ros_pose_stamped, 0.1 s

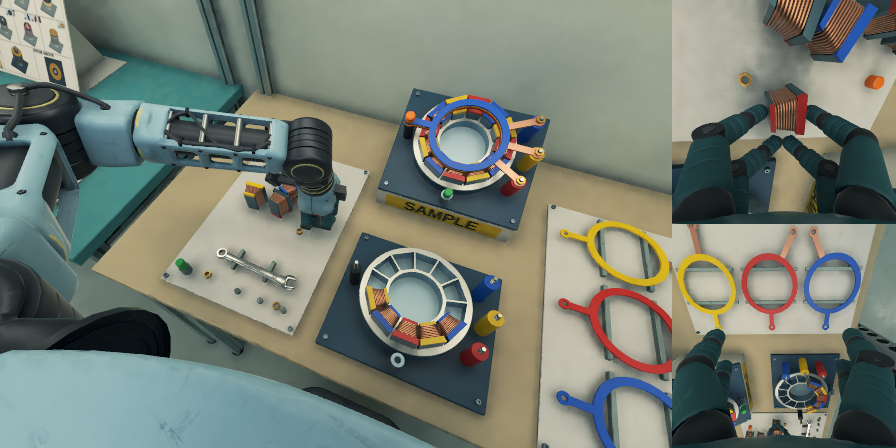R 413 -340 1131, 0 0 -100, -100 0 0, 112, tips 19 -66 131, 19 66 131, -19 66 131, -19 -66 131. L 454 188 929, 24 3 -97, 96 13 24, 34, tips 19 27 131, 19 -24 131, -19 -10 131, -19 6 131. Base. Camera 119 26 1445, 51 21 -83, 38 -93 0
right_pose: {position: {x: 0.4135, y: -0.3402, z: 1.1310}, orientation: {x: 0.706, y: -0.709, z: -0.001, w: 0.001}}
right_gripper: {position: 0.1117}
right_thumb: {thumb_x: 0.0186, thumb_y: -0.0659, thumb_z: 0.1311}
right_index: {index_x: 0.0186, index_y: 0.0658, index_z: 0.1312}
right_middle: {middle_x: -0.0186, middle_y: 0.0657, middle_z: 0.1312}
right_ring: {ring_x: -0.0186, ring_y: -0.0657, ring_z: 0.1312}
left_pose: {position: {x: 0.4536, y: 0.1881, z: 0.9295}, orientation: {x: 0.652, y: 0.748, z: 0.092, w: 0.080}}
left_gripper: {position: 0.0342}
left_thumb: {thumb_x: 0.0186, thumb_y: 0.0266, thumb_z: 0.1310}
left_index: {index_x: 0.0186, index_y: -0.0238, index_z: 0.1314}
left_middle: {middle_x: -0.0186, middle_y: -0.0096, middle_z: 0.1312}
left_ring: {ring_x: -0.0186, ring_y: 0.0063, ring_z: 0.1310}
base: {forward: 0.0000, left: 0.0000, turn_left: 0.000}

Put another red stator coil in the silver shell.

right_pose: {position: {x: 0.4134, y: -0.3404, z: 1.1310}, orientation: {x: 0.706, y: -0.709, z: -0.001, w: 0.000}}
right_index: {index_x: 0.0186, index_y: 0.0657, index_z: 0.1312}
left_gripper: {position: 0.0315}
left_thumb: {thumb_x: 0.0186, thumb_y: 0.0235, thumb_z: 0.1304}
left_index: {index_x: 0.0186, index_y: -0.0188, index_z: 0.1299}
left_middle: {middle_x: -0.0186, middle_y: -0.0027, middle_z: 0.1293}
left_ring: {ring_x: -0.0186, ring_y: 0.0009, ring_z: 0.1291}
base: {forward: -0.0001, left: 0.0000, turn_left: 0.000}
